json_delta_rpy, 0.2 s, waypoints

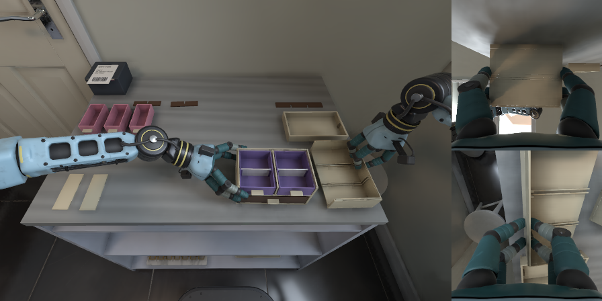R 456 -360 48, 0 11 -99, 0 99 11, 0, tips 19 -8 131, 19 7 131, -19 8 131, -19 -7 130. L 408 -35 61, -4 -88 -47, 100 -4 0, 104, tips 19 58 132, 19 -62 132, -19 -68 129, -19 65 131. Base. Head 0 53. Camera 128 -1 523, 60 0 -80, 0 -100 0

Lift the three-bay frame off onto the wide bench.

{"right": {"position": {"x": -0.1, "y": -0.6, "z": -3.8}, "rotation": {"roll": 0.1, "pitch": 0.1, "yaw": 0.0}, "thumb": {"thumb_x": 0.0, "thumb_y": 15.4, "thumb_z": -7.3}, "index": {"index_x": 0.0, "index_y": -30.7, "index_z": -20.9}, "middle": {"middle_x": 0.0, "middle_y": -28.8, "middle_z": -19.8}, "ring": {"ring_x": 0.0, "ring_y": 23.3, "ring_z": -13.2}}, "left": {"position": {"x": -0.3, "y": -0.4, "z": -0.1}, "rotation": {"roll": 0.0, "pitch": -0.1, "yaw": -0.1}, "grip": 0.80, "thumb": {"thumb_x": 0.0, "thumb_y": -20.2, "thumb_z": 3.0}, "index": {"index_x": -1.0, "index_y": 37.0, "index_z": 3.9}, "middle": {"middle_x": 0.0, "middle_y": 16.3, "middle_z": 5.1}, "ring": {"ring_x": 0.0, "ring_y": -20.2, "ring_z": 5.1}}, "base": {"forward": -0.1, "left": 0.1, "turn_left": 0.0}}
